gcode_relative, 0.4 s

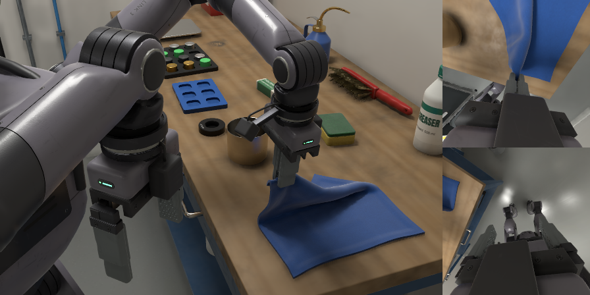R 340 33 1087, 0 0 -100, 0 -100 0, 94. L 397 339 991, -9 9 -99, 76 -64 -13, 6. Camera 604 -295 1464, -38 75 -53, 90 44 -2

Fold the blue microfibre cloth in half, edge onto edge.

T2 G91 G1 X38.1 Y-33.2 Z-42.0 A-5.2 B-5.8 C-0.2 S5.4
